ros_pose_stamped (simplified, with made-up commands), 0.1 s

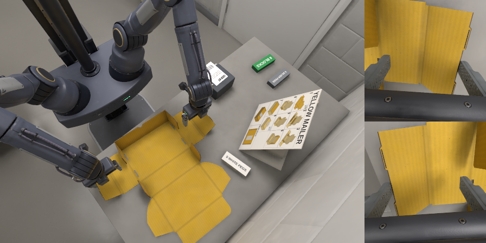R 438 -183 69, 0 2 -100, 1 100 2, 101. L 443 250 70, 0 -2 -100, 0 100 -2, 101. Base. Camera 730 -33 964, -31 23 -92, 59 80 0
right_pose: {position: {x: 0.4379, y: -0.1825, z: 0.0686}, orientation: {x: 0.006, y: 1.000, z: 0.008, w: 0.001}}
right_gripper: {position: 0.1008}
left_pose: {position: {x: 0.4428, y: 0.2500, z: 0.0697}, orientation: {x: -0.002, y: -1.000, z: 0.008, w: 0.001}}
left_gripper: {position: 0.1014}
base: {forward: 0.0000, left: 0.0000, turn_left: 0.000}

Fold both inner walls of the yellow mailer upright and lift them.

right_pose: {position: {x: 0.4378, y: -0.1876, z: 0.0582}, orientation: {x: 0.006, y: 1.000, z: 0.007, w: 0.000}}
right_gripper: {position: 0.0998}
left_pose: {position: {x: 0.4428, y: 0.2554, z: 0.0588}, orientation: {x: -0.007, y: -1.000, z: 0.007, w: -0.001}}
left_gripper: {position: 0.1004}
base: {forward: 0.0001, left: 0.0000, turn_left: 0.000}
